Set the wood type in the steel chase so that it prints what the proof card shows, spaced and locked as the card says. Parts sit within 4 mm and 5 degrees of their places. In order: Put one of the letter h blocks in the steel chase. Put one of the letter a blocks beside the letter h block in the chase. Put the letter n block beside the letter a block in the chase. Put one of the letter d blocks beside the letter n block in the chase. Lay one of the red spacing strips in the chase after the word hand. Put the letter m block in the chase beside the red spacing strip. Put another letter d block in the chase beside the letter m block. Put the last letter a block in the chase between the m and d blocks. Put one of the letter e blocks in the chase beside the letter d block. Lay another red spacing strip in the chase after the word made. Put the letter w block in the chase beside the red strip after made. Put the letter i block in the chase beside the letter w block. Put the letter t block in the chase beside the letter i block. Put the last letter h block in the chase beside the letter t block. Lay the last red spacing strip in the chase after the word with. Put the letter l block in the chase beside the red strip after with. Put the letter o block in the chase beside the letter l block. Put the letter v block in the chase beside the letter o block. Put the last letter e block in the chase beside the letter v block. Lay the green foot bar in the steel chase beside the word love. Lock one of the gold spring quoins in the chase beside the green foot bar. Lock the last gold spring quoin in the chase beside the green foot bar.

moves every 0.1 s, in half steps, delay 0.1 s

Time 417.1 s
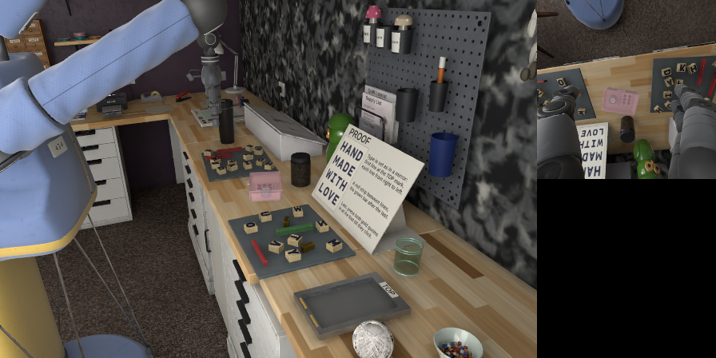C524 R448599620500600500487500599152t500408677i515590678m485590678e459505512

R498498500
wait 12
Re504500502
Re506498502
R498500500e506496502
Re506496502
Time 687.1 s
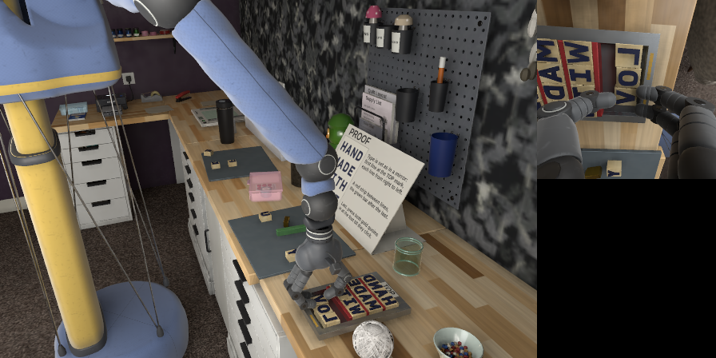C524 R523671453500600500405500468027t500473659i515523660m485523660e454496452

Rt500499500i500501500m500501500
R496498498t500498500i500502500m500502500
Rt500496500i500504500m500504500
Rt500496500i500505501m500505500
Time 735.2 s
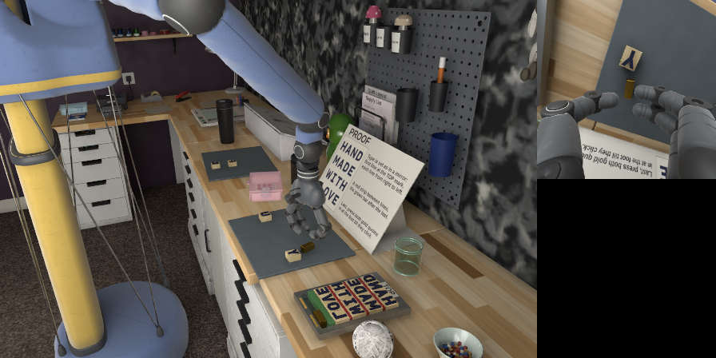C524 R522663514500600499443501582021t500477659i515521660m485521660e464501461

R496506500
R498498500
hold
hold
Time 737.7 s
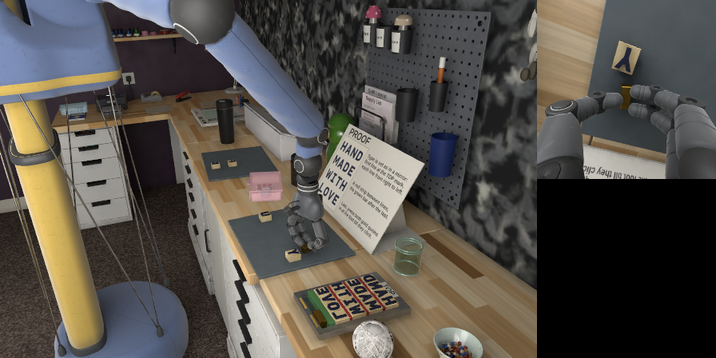C524 R522672514500600499443500582008t500483659i515514660m485514660e466505464

Rt500506497i500495498m500495498
hold
R498496500t500507496i500494497
R498492500
R498480500t500509495i500493497m500494497
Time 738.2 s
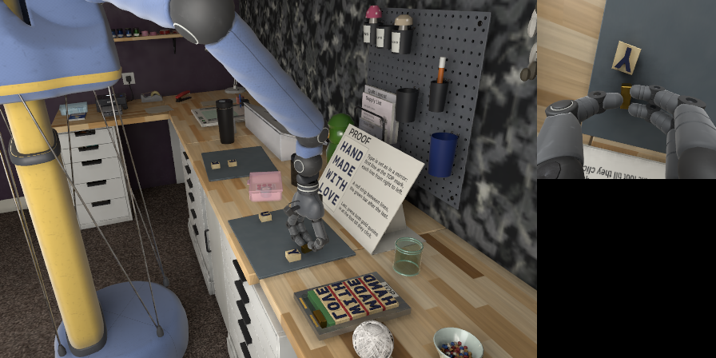C524 R522671514500600499443500582008t500483659i515514660m485514660e466505464

R498466498
R495452482
R493446462500496500500
R491454431500484500500
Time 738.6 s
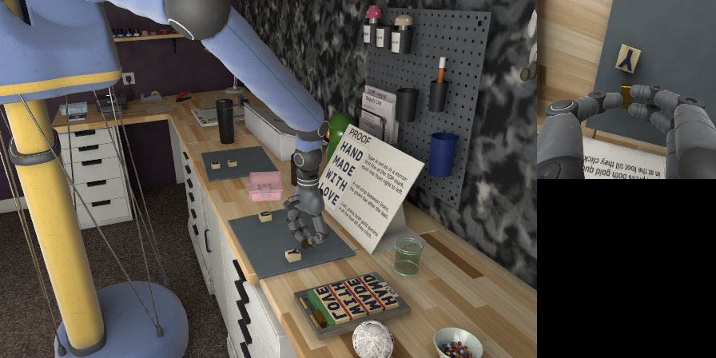C524 R522664511500600499443501582008t500483659i515514660m485514660e462499458

R487466405500470500500
R488476393500450500500
R489482390500434500500
R489484390500428500500
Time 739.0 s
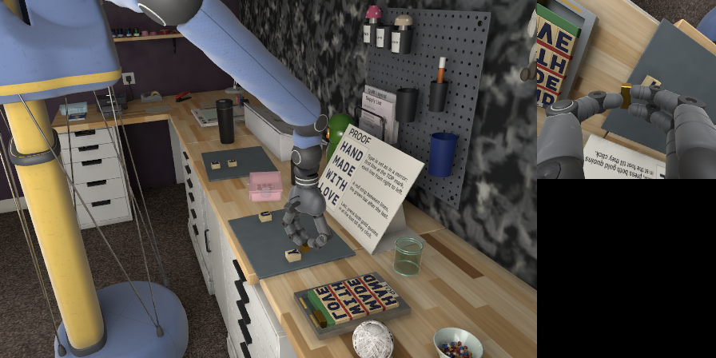C524 R520658493500600499425501566008t500483659i515514661m485514660e454494451

R487486391500426500500
R488492393500426500500
R488500397500426500500
R490518419498434500500
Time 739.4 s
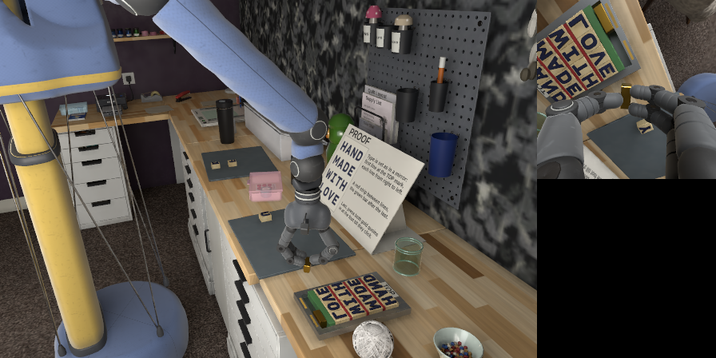C524 R517656466500600500400500509008t500483659i515514661m485514660e444489444

R494534442498444498500
R498534472500460498500
R499524492500476498500e525514518
R498512502498488500500e519510517
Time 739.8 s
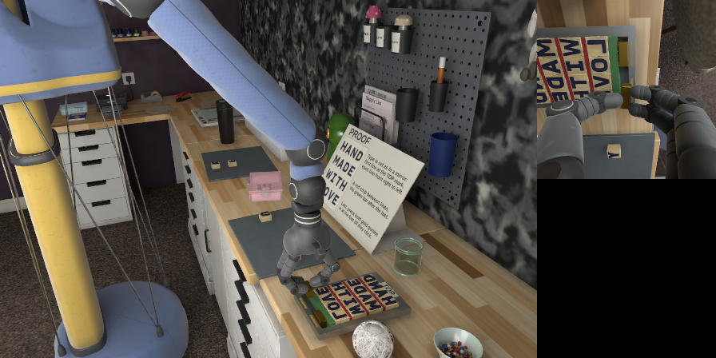C524 R517663455500600500404500472008t500483659i515514661m485514660e447492446

Re515512511
R494498502
R496496502500500498500
hold
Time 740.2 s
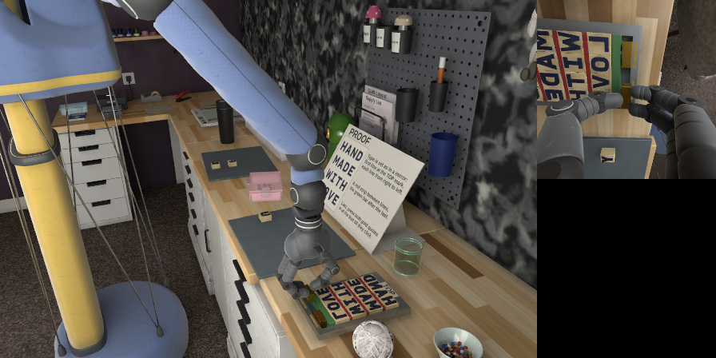C524 R517665455500600500405500469008t500483659i515514661m485514660e447492446

hold
R498504502
R500512502500498500500
R502510504
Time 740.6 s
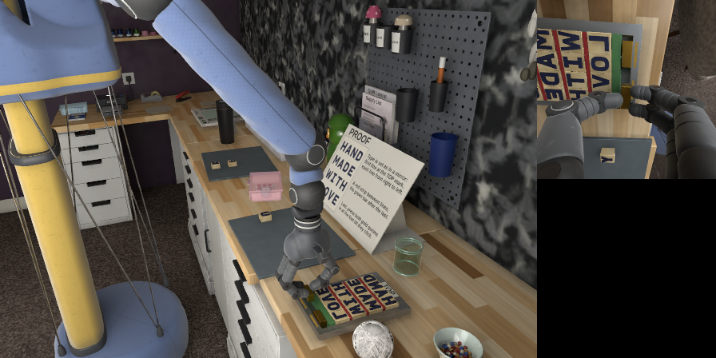C524 R517666455500600500405500468008t500483659i515514661m485514660e448493447

R502506504
R500506502
R498508500
R498506500
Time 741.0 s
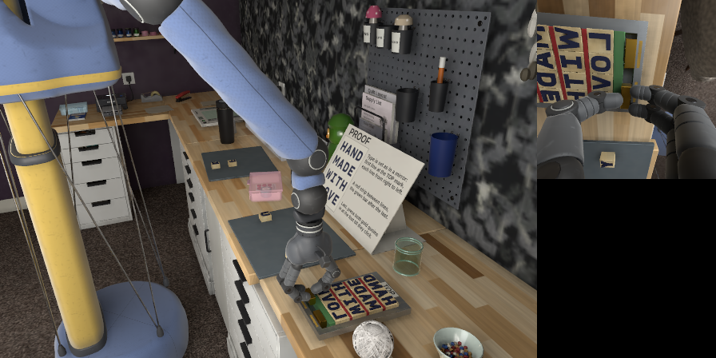C524 R517668456500600500405500467008t500483659i515514661m485514660e449494448

R498504500
R498502502
R498498502
hold
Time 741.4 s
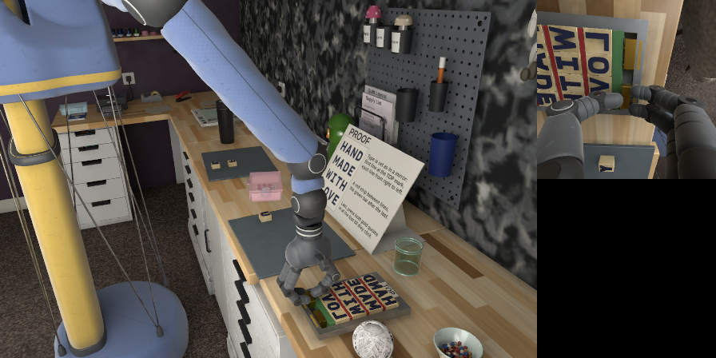C524 R517670455500600500405500468008t500483659i515514661m485514660e450495449

hold
R496498502
R496500502t500507496i500494497m500495498
R496500500500502500500t500502499i500498499m500498499
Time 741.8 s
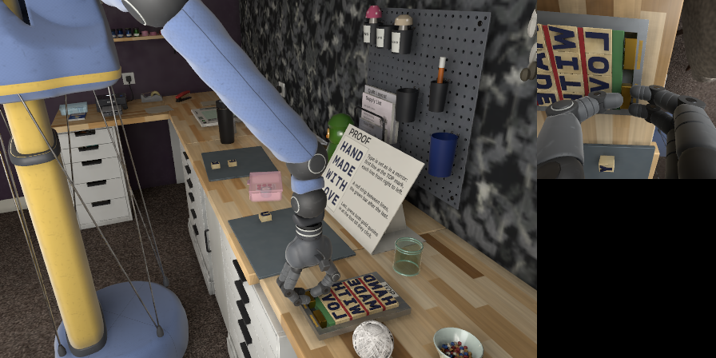C524 R517670456500600500405500468008t500483659i515514661m485514660e450495449

Rt500499500i500501500m500501500
Rt500498500i500502500m500502500
R498496502t500497500i500504500m500504500
Rm500503500
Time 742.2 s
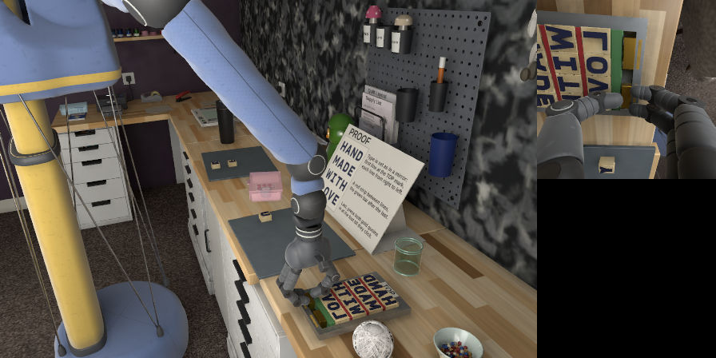C524 R517671455500600500405500468009t500483659i515515661m485515660e450495449

hold
Rt500499500
R498496500
R498490502
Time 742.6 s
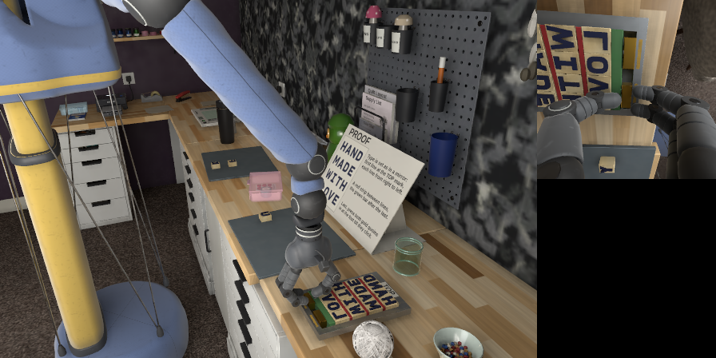C524 R517671456500600500405500468014t500480659i515518661m485518660e450495449

R498486502t500505500i500495500m500495500
R498488502i500494500
Rt500505500m500495500
Rt500504500i500494500m500495500
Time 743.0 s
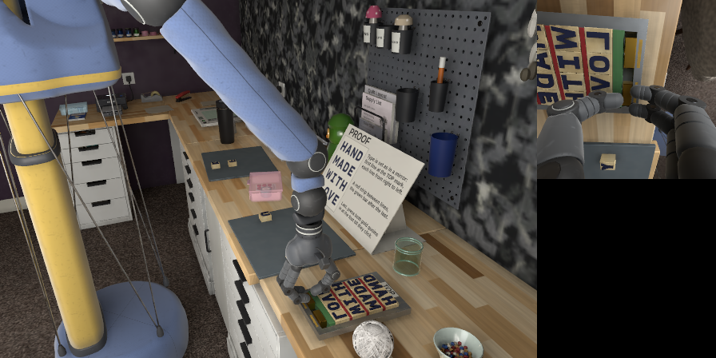C524 R517669456500600500405500468005t500485659i515513661m485513660e450495448

Rt500504500i500494500m500495500
Rt500504500m500495500
Rt500504499i500497499
R496502500t500501499i500498499m500499499
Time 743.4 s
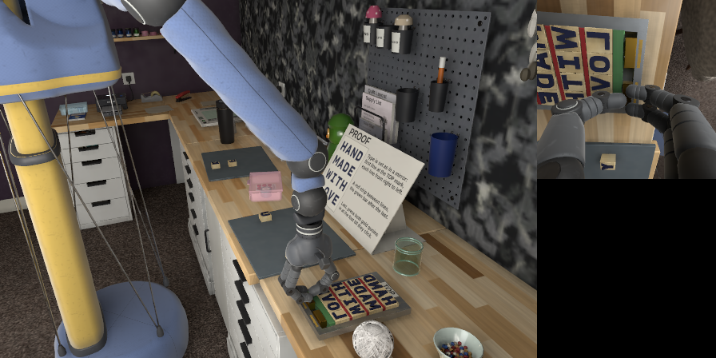C524 R517669456500600500405500468000t500489659i515508661m485508660e450495448

R496506500t500503498i500496498m500497498
R498508502t500505497i500494497m500495497
R498508502t500507496i500493497m500493497
hold
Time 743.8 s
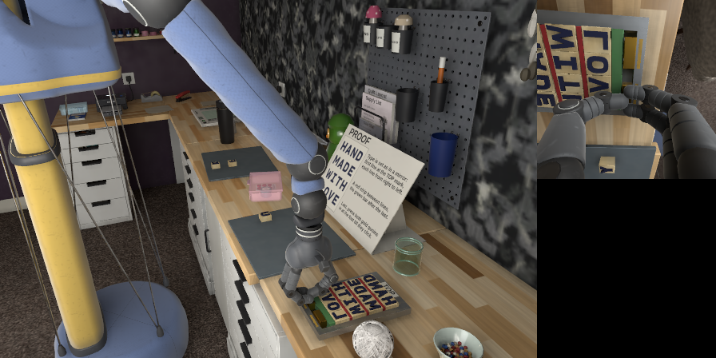C524 R517671456500600500405500468000t500492657i515504658m485505658e451496449

R498502502i500496498
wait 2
R500498502t500505497
R500492502
R500472502
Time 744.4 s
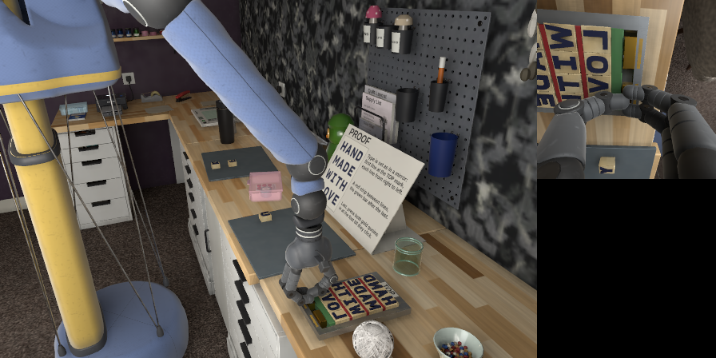C524 R517671456500600500405500468000t500493656i515504658m485504658e451496449

R500448502
R514418503t500505498
R533398505t500504498i500497499m500497499
R545400509t500492507i500511508m500511508
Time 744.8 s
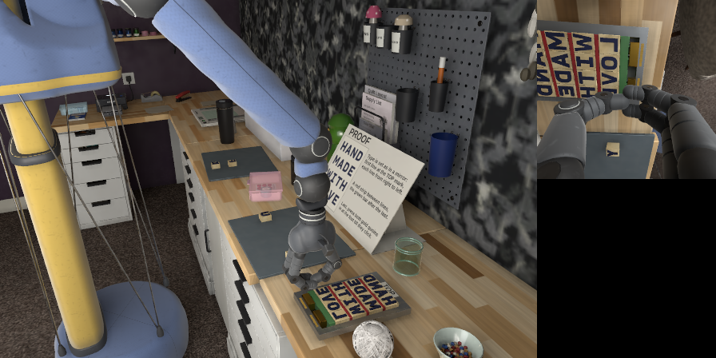C524 R521655456501600500405501468000t500493657i515504659m485504659e444489444

R551412510t500463519i500539518m500539518
R541436507t500444519i500559519m500559519
R526462504t500452511i500548510m500548510
R510484503t500468502i500532502m500532502
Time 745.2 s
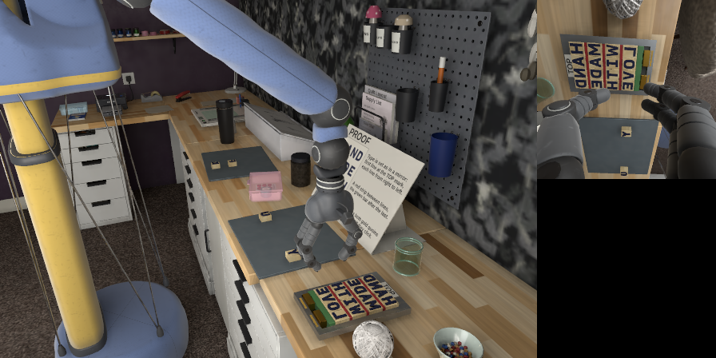C524 R530641458500600500405500468088t500444677i515555679m485555679e444487444

Ri500516499m500516499
R496498500
Rt500497499
Ri500501500m500501500
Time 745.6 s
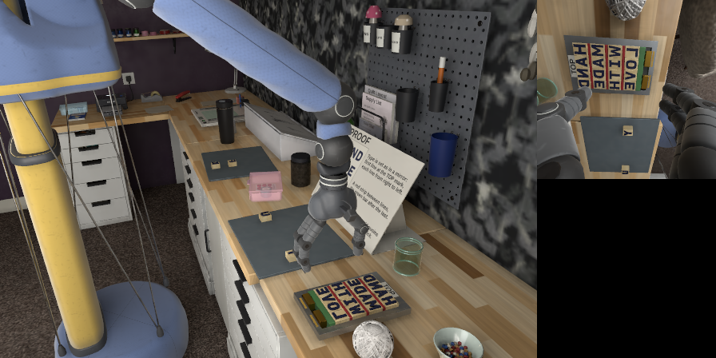C524 R531641458500600500405500468118t500430677i515570678m485570678e444487444

hold
hold
hold
hold
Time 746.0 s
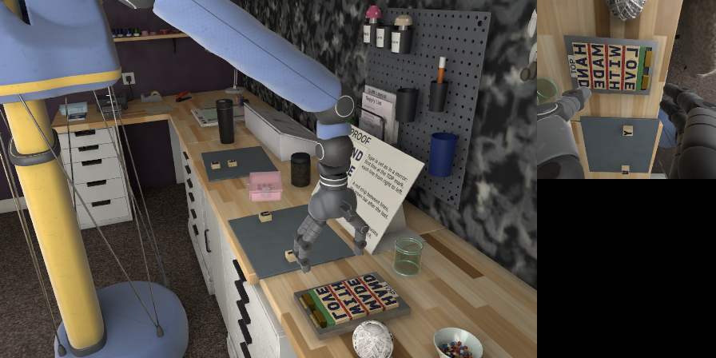C524 R531641458500600500405500468119t500428677i515570678m485571678e444487444

hold
hold
hold
hold
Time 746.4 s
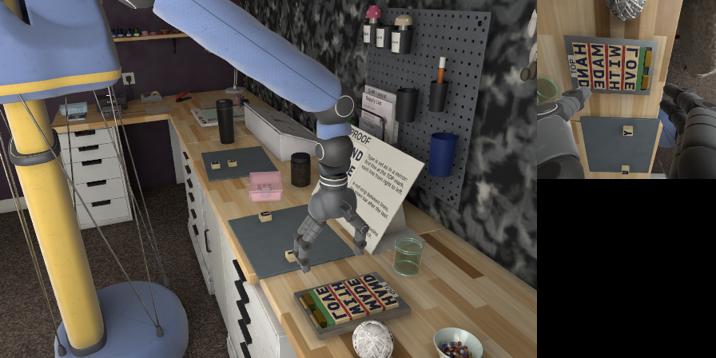C524 R531641458500600500405500468119t500428677i515570678m485571678e444487444

hold
hold
hold
hold
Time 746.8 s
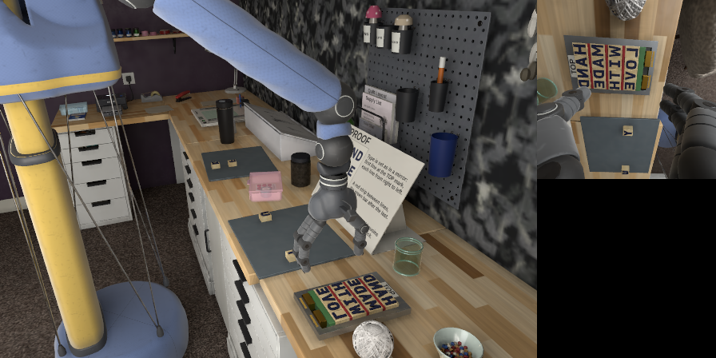C524 R531641458500600500405500468119t500428677i515570678m485571678e444487444

done
